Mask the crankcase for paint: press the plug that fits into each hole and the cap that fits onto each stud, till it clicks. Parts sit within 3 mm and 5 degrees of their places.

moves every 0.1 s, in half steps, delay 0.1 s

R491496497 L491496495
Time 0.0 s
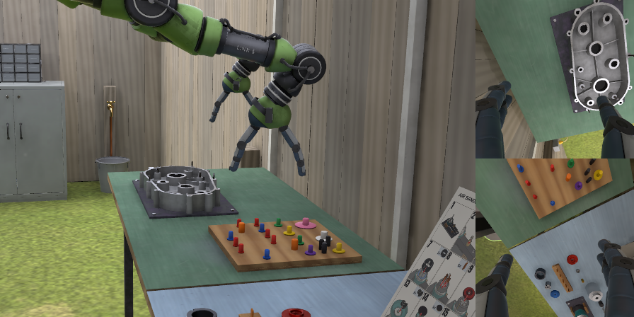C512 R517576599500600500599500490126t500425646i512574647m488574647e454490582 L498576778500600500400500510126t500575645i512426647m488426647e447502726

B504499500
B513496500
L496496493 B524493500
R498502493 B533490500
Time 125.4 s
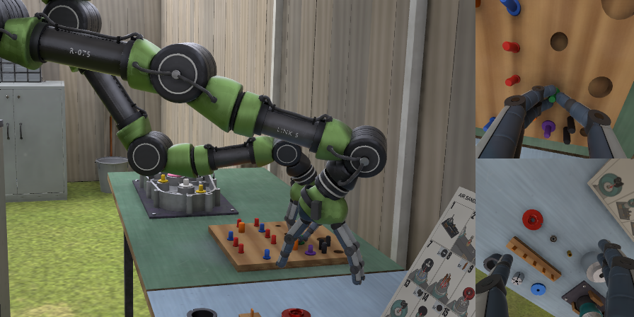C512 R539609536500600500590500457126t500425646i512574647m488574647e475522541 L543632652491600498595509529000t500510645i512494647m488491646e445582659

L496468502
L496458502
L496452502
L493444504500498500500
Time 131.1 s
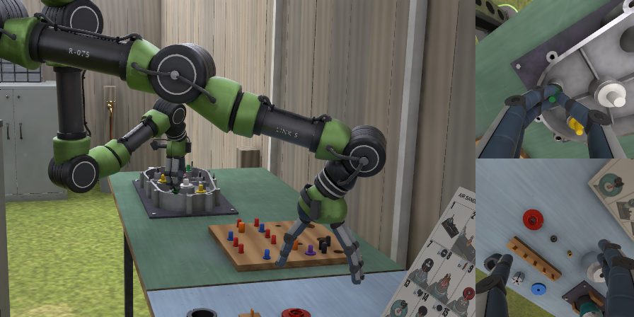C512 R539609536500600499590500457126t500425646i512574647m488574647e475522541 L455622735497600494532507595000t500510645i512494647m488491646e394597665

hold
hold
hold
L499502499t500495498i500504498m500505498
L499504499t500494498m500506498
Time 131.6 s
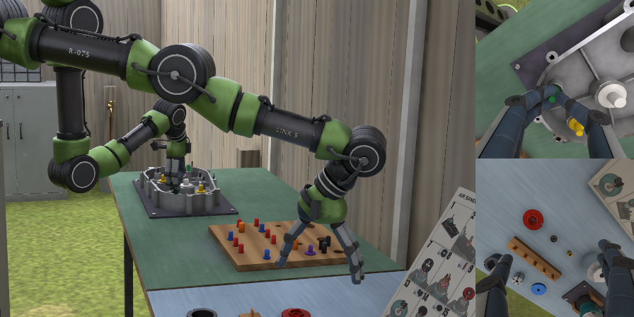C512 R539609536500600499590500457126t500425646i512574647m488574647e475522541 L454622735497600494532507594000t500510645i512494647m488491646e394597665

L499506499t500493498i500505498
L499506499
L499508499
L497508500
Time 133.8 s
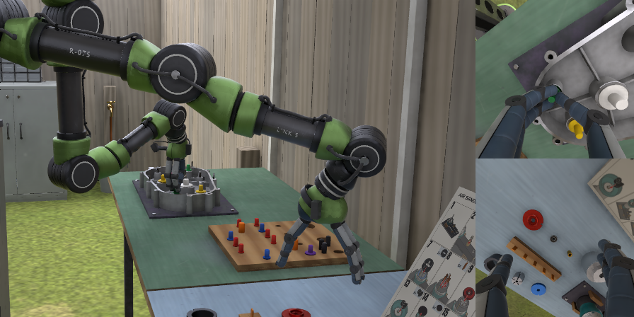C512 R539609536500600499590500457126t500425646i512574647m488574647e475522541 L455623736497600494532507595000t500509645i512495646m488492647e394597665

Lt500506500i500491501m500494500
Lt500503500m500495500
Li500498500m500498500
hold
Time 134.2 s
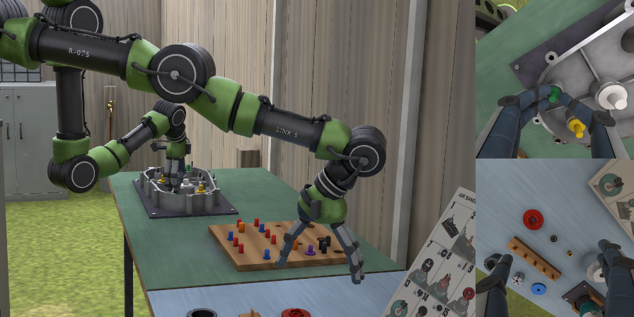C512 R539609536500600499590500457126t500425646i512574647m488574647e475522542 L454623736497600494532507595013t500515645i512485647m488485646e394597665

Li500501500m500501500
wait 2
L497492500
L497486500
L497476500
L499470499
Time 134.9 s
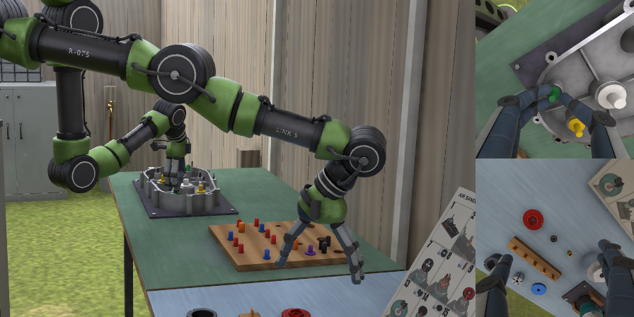C512 R539609536500600499590500457126t500425646i512574647m488574647e475522541 L454622736497600494532507594012t500515645i512486647m488486646e394597665

L503464497
L508460491500502500500
L521464478500504500500
L533470465499506499500
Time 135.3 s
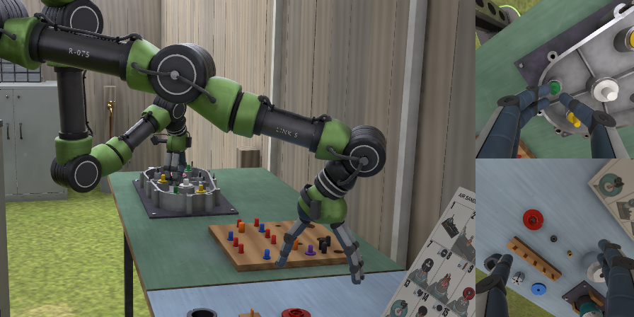C512 R539609536500600499590500457126t500425646i512574647m488574647e475522541 L455617735497600494532507594012t500515645i512486647m488486646e396597667

L551478449499510499500
L563482439499512499500
L577488424500514500500
L585494415500514500500t500505500i500495500m500496500
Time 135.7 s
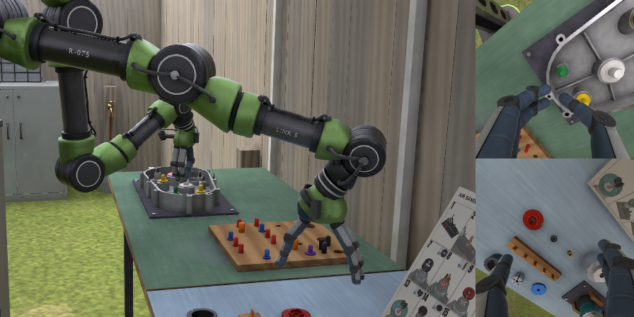C512 R539609536500600499590500457126t500425646i512574647m488574647e475522542 L462613728497600494537507593012t500515645i512486647m488486646e398597668

L595498408500514500500m500495500
L598498408497516500500
L598498408497516500500
L596496409499516499500
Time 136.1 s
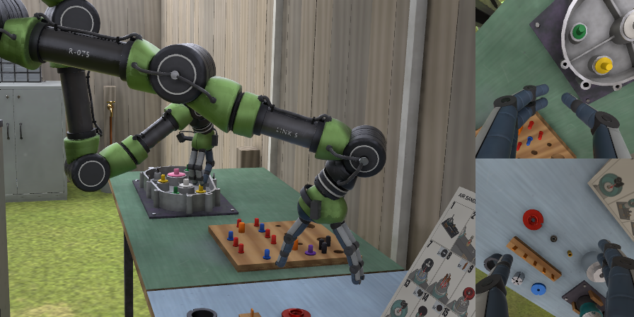C512 R539609536500600499590500457126t500425646i512574647m488574647e475522542 L477612714496600494544507590020t500519645i512482647m488482646e403597670

L595496408499516499500
L595498405499518499500
L596502406499518499500
L596508409499518499500
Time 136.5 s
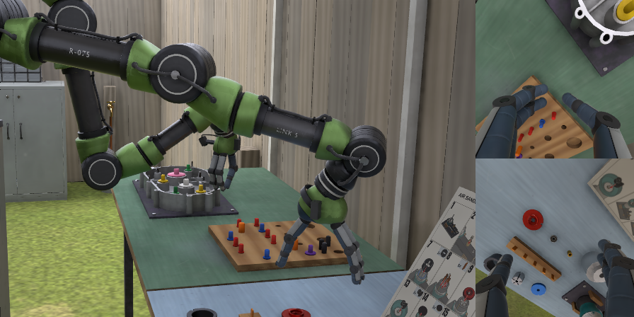C512 R539609536500600499590500457126t500425646i512574647m488574647e475522542 L493612700495600494552508585022t500520645i512481647m488481647e412595670

L592512414499516499500
L587514419499514499500
L574520427499512499500
L563526439499510499500
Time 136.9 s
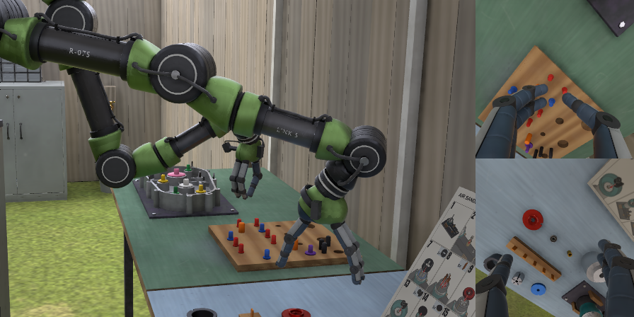C512 R539609536500600499590500457126t500425646i512574647m488574647e475522542 L509614685494600495560508580022t500520645i512481647m488481647e423593668

L544538456499508499500
L529548472499506499500
L514552488
L507550496
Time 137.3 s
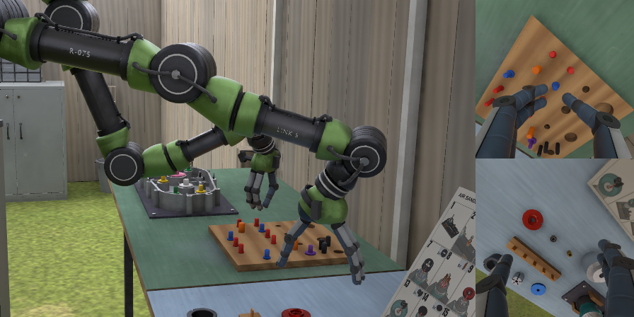C512 R539609536500600499590500457126t500425646i512574647m488574647e475522541 L518619677494600495564508577022t500520645i512481647m488481647e428591666

L501544499
L499538499
L497530500
L497524500
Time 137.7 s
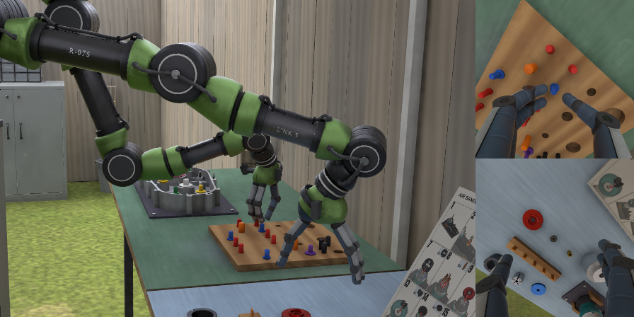C512 R539609536500600499590500457126t500425646i512574647m488574647e475522541 L519627676494600494564508576022t500520645i512481647m488481647e427591666

L499518501
L499514501
hold
L499506499
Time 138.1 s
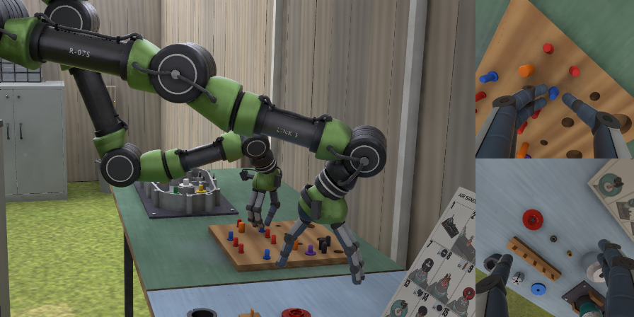C512 R539609536500600500590500457126t500425646i512574647m488574647e475522541 L519631676494600494564508576022t500520645i512481647m488481647e426592666

hold
hold
hold
hold
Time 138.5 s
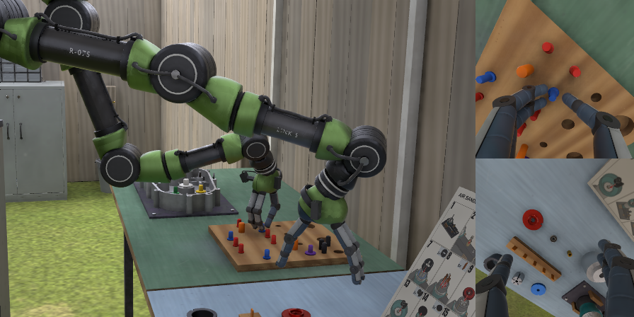C512 R539609536500600500590500457126t500425646i512574647m488574647e475522541 L519632676494600494564508576022t500520645i512481647m488481647e426592666

hold
Lt500496500i500505500m500505500
hold
Lt500496500i500505500
Lt500496500i500506500m500505500
Lt500496500i500506500m500505500
Lt500496500i500506500m500505500
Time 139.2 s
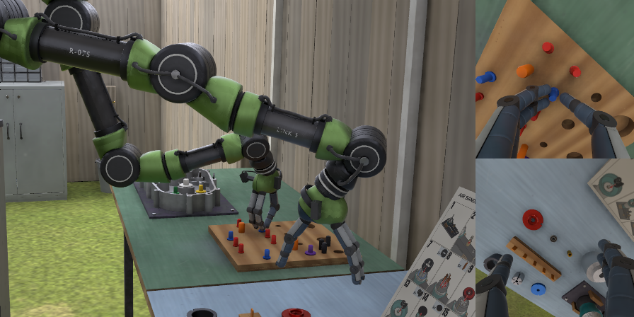C512 R539609536500600499590500457126t500425646i512574647m488574647e475522541 L519632676494600494564508576013t500516645i512486647m488486647e426592666

Lt500496500i500506500m500505500
Lt500496500i500506500m500505500
Lt500496500m500505500
Lt500499500i500502499m500501500
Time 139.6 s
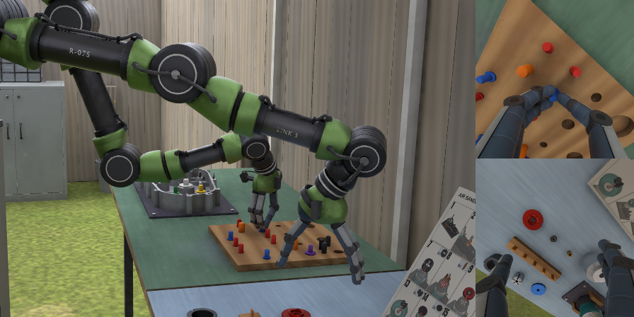C512 R539609536500600499590500457126t500425646i512574647m488574647e475522541 L519632676494600494564508576003t500512645i512492647m488491647e426592666

Lt500497498i500504497m500502498
Li500503498
Lt500495498i500505498m500504498
Lm500504499
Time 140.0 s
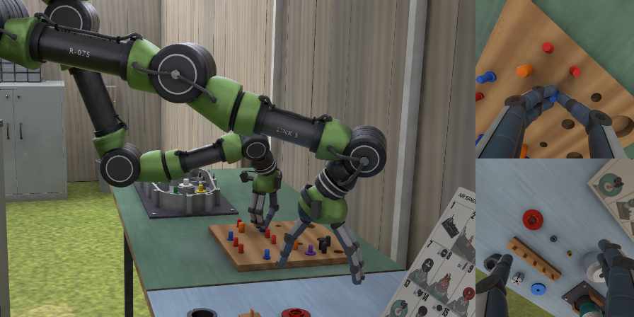C512 R539609536500600499590500457126t500425646i512574647m488574647e475522541 L519632676494600494564508576001t500511645i512494647m488492646e426592666

hold
hold
hold
L497494500
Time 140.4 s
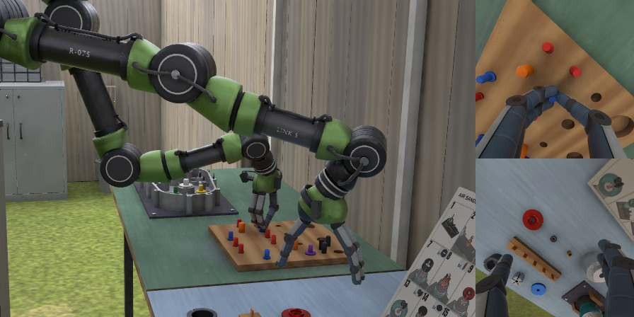C512 R539609536500600499590500457126t500425646i512574647m488574647e475522541 L519632676494600494564508576000t500510645i512496646m488492647e426592666

L497488500
L499478501
L500470500
L501462501
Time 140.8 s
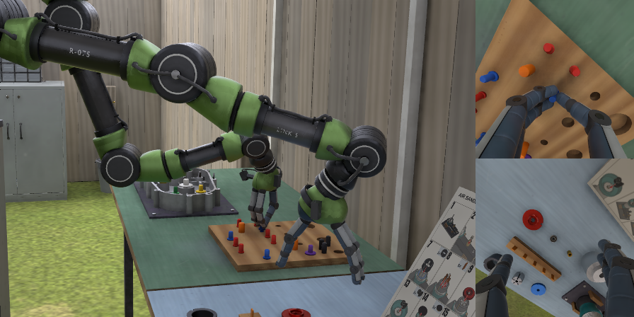C512 R539609536500600499590500457126t500425646i512574647m488574647e475522541 L519630676494600494564508576000t500510645i512496646m488492647e426592666

L500454503
L497444506
L491434513500498500500
L483432533500494500500
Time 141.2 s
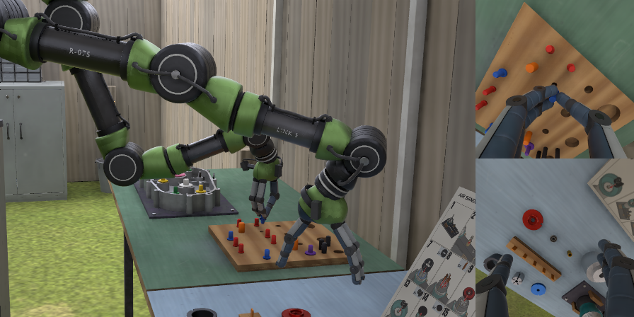C512 R539609536500600499590500457126t500425646i512574647m488574647e475522541 L519623677495600494564508576000t500510645i512496646m488492647e428591666

L473434555501490501500
L463444578501486501500
L452454592501484501500
L445466608500482500500
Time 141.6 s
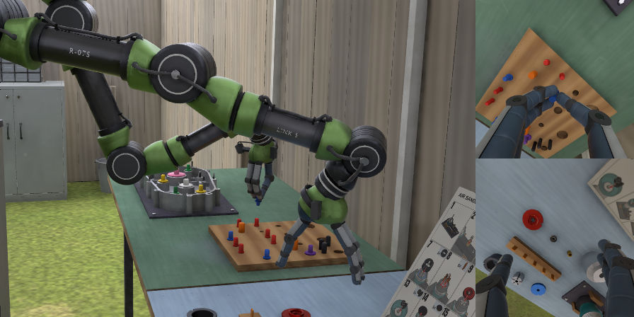C512 R539609536500600500590500457126t500425646i512574647m488574647e475522541 L515612685495600494560508580000t500510645i512496646m488492647e429591668

L443476616500480500500
L441486621500478500500
L440492619501478501500
L440496619501478501500
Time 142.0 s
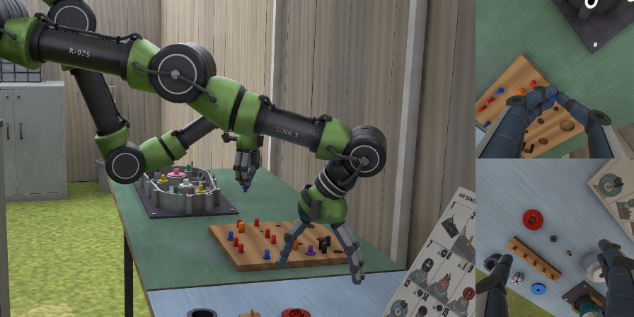C512 R539609536500600500590500457126t500425646i512574647m488574647e475522541 L506609704496600493551508586000t500510645i512496646m488492647e426591673

L441500621503478500500
L442500623503478500500
L442500626503478500500
L442500629501478501500
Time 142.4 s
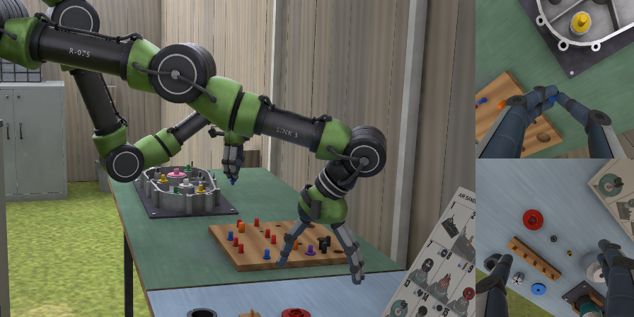C512 R539609536500600500590500457126t500425646i512574647m488574647e475522541 L497609724496600493539508592000t500510645i512496646m488492647e423592678

L442500629501478501500
L442500629501478499500
L440500625501478499500
L440500619501480499500
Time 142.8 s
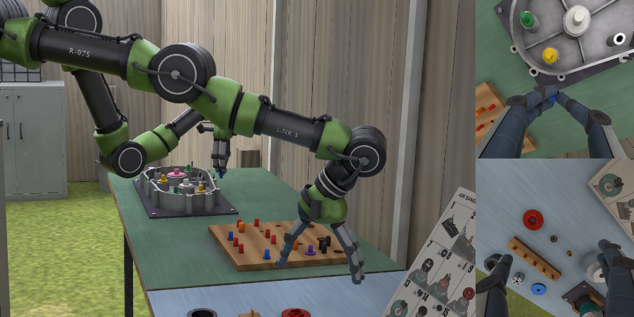C512 R539609536500600499590500457126t500425646i512574647m488574647e475522541 L488609745497600493528508596000t500510645i512496646m488492647e422591685

L444498612503480500500
L448500602503482500500
L456502591503484500500
L460506578501486501500
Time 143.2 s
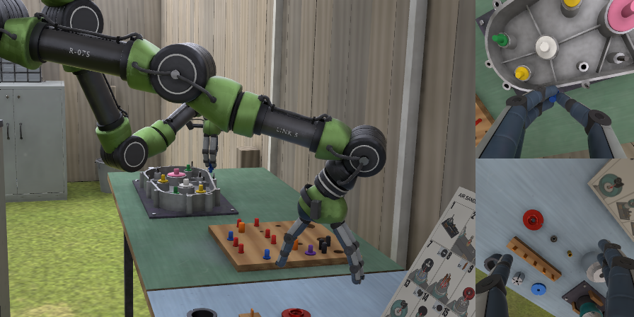C512 R539609536500600499590500457126t500425646i512574647m488574647e475522541 L479609764498600493517507598000t500510645i512496646m488492647e422589693

L468508566501488501500
L473514555503490500500
L477518542501492499500
L482522527501494499500
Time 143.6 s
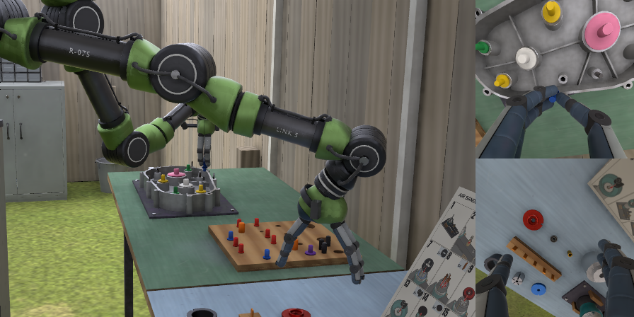C512 R539609536500600499590500457126t500425646i512574647m488574647e475522541 L474611775498600493510507599000t500510645i512496646m488492647e422587699

L486524517
L492524506
L494522500
L497518497
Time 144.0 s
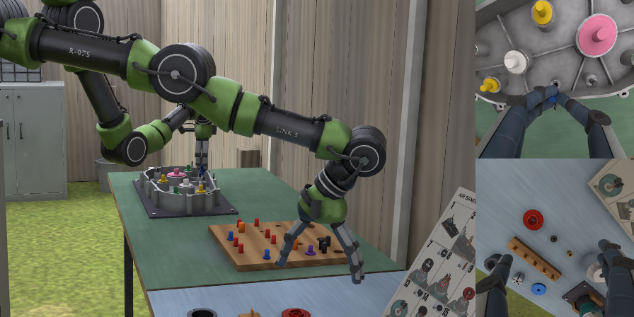C512 R539609536500600499590500457126t500425646i512574647m488574647e475522541 L472616778499600493508507599000t500510645i512496646m488492647e421587700

L499512499
L500508500
L499506501
hold
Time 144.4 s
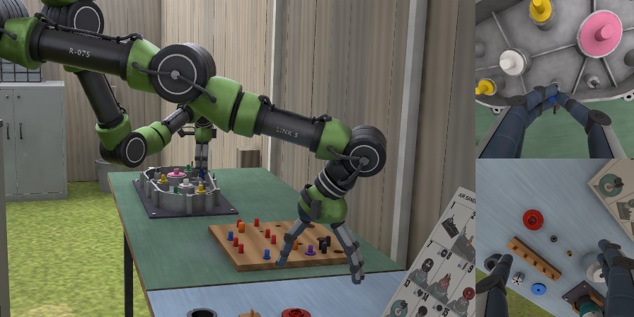C512 R539609536500600499590500457126t500425646i512574647m488574647e475522541 L472618778499600493508507599000t500510645i512496646m488492647e421587699

hold
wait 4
L499500499
L499502499
L500504497
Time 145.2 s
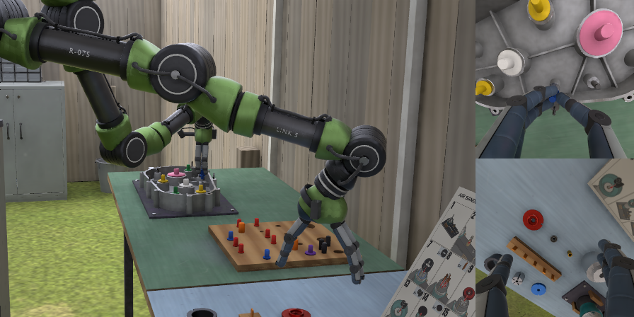C512 R539609536500600499590500457126t500425646i512574647m488574647e475522541 L472619778499600493508507599000t500510645i512496646m488492647e421587699

L498506496
L498508496
L497508497
L496508499
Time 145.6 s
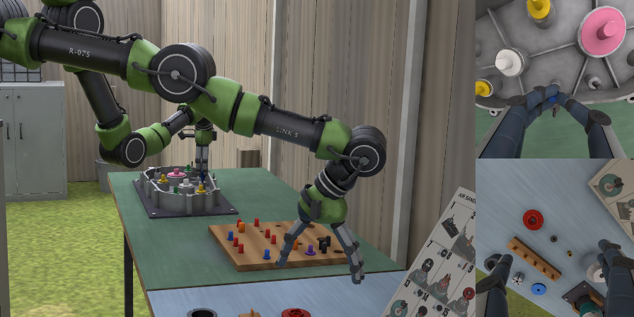C512 R539609536500600499590500457126t500425646i512574647m488574647e475522541 L473620778499600493508507599000t500510645i512496646m488492647e420587699

L496508499
L497506500
L499504499
L499502499
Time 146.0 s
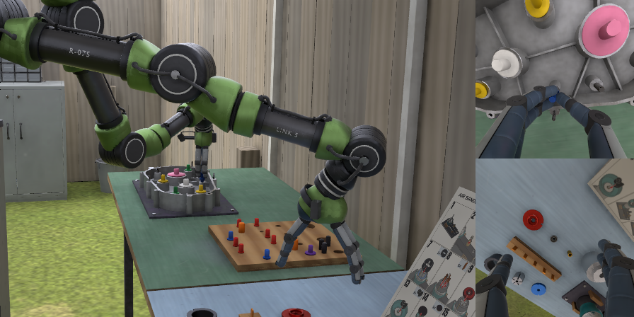C512 R539609536500600499590500457126t500425646i512574647m488574647e475522542 L472622778499600493508507599000t500510645i512496646m488492647e420587699

hold
L499500499
hold
hold
hold
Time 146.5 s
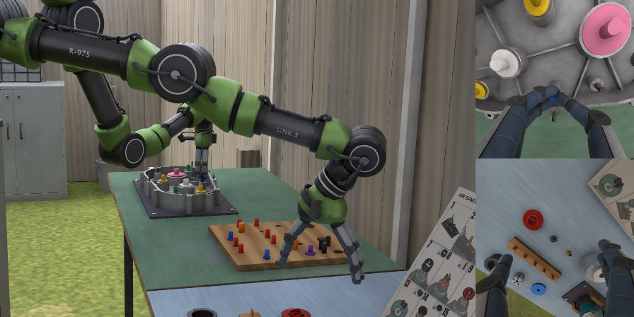C512 R539609536500600499590500457126t500425646i512574647m488574647e475522542 L473622778499600493508507599000t500510645i512496646m488492647e420587699

L497500497t500496499i500503499
L497504497
L497508497
L497508497
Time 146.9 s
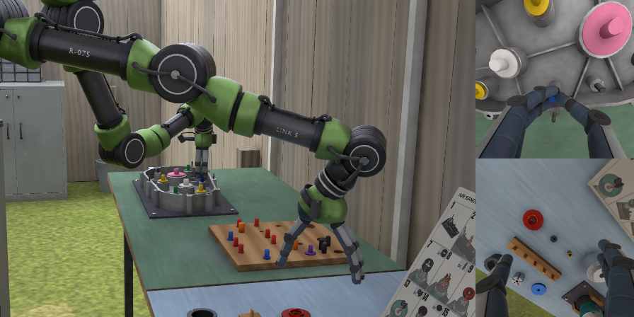C512 R539609536500600499590500457126t500425646i512574647m488574647e475522542 L473623778499600493508507599000t500510645i512496646m488492647e420588698

L496508499t500496498
L496508499
L496510499
L496510499t500495498i500503499m500505498
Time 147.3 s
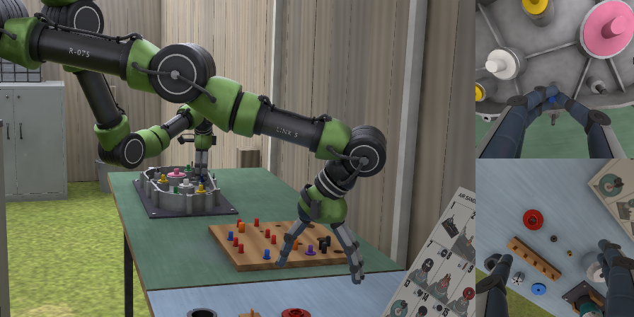C512 R539609536500600499590500457126t500425646i512574647m488574647e475522542 L472624778499600494508506599000t500509645i512497646m488492647e420588698

Lt500495498i500504498m500506498
hold
Lt500495498
Li500503499
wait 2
L496502499
L494500497
L496496496
L496492496
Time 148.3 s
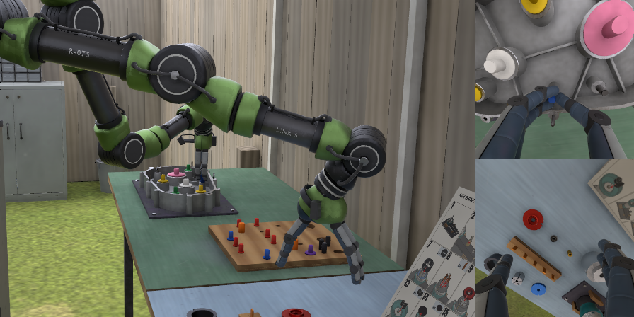C512 R539609536500600499590500457126t500425646i512574647m488574647e475522541 L472624778499600494508506599000t500509644i512498646m488493646e420588698

hold
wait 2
Lt500495498i500501499m500504498
Lt500500499i500495500m500499499
Lt500506501i500488501m500493500
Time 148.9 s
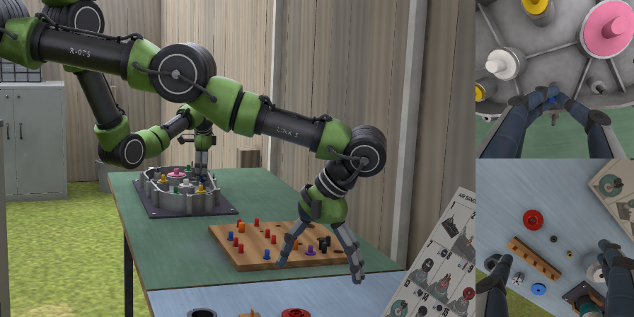C512 R539609536500600499590500457126t500425646i512574647m488574647e475522541 L472624778499600493508507599000t500510645i512498646m488493647e420588698

Lt500507501i500486501m500491500
Lt500507501i500486501m500491500
Lt500504500i500493501
Li500498500m500498500
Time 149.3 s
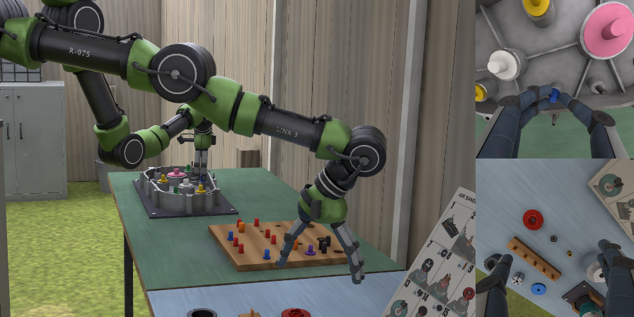C512 R539609536500600499590500457126t500425646i512574647m488574647e475522541 L472623778499600494508507599013t500516646i512486646m488485646e420588698

hold
Li500501500m500501500
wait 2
L497492500
L497486500
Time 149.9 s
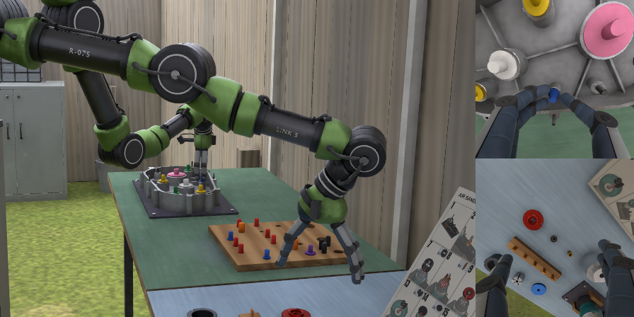C512 R539609536500600499590500457126t500425646i512574647m488574647e475522542 L472623778499600493508507599017t500518645i512484647m488484646e420588698

L497478500
L499470499
L500462494
L502458486500502500500
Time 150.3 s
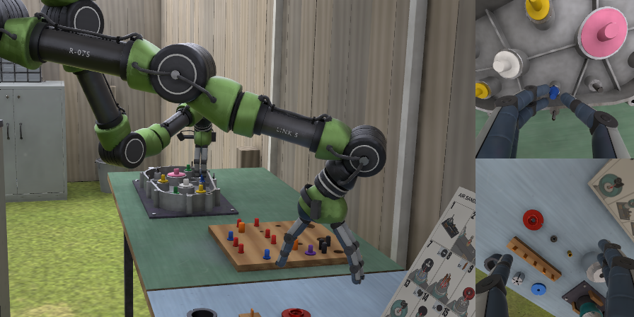C512 R539609536500600499590500457126t500425646i512574647m488574647e475522542 L472620778499600493508507599017t500518645i512484647m488484646e420587699

L505462469500506500500
L507468449500510500500
L510476428500516500500
L514480412500520500500
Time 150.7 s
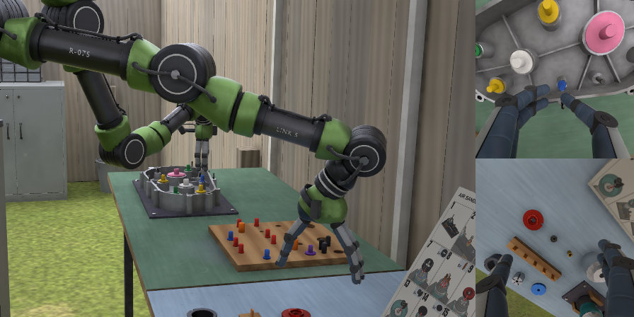C512 R539609536500600499590500457126t500425646i512574647m488574647e475522541 L473615773499600494512506599017t500518645i512484647m488484646e420588698

L521484396500524500500
L523488385499526501500
L526492373499526501500
L526496368497528500500t500503500i500497500m500497500
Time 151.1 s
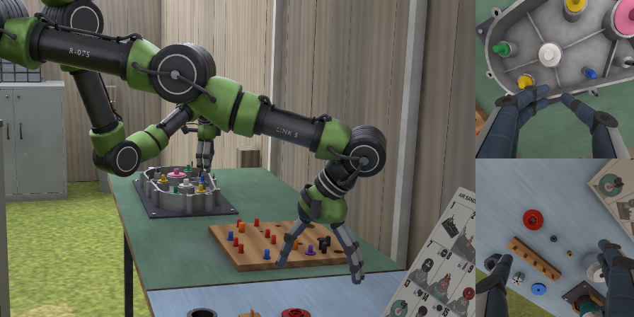C512 R539609536500600499590500457126t500425646i512574647m488574647e475522542 L477612756497600494525506597017t500518645i512484647m488484646e418591689

L524500363497530500500
L524500361497530500500t500502500
L524496363497530500500
L527492366499530499500
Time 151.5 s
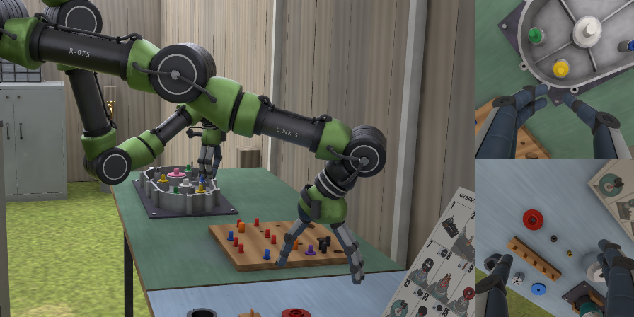C512 R539609536500600499590500457126t500425646i512574647m488574647e475522542 L481612734496600494540507591022t500520645i512481647m488481646e413594679

L528494368497530500500
L531498365499530501500
L531500365499530501500
L530498366497530500500
